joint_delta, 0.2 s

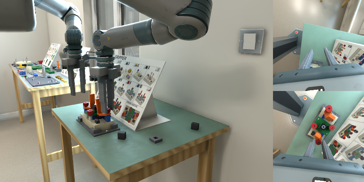R joints 67 27 -110 130 -126 82 -5, 350 -85 91, 0 0 -100, 91 41 0, 30. L joints 78 39 -126 138 -131 70 -140, 331 191 100, 0 0 -100, 94 34 0, 50. Torso joints 917. Base. Camera -1 -801 367, 55 80 -25, 83 -56 0

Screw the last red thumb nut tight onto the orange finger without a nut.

R566472421499510435188500 L499500500500499500500500 B500500500
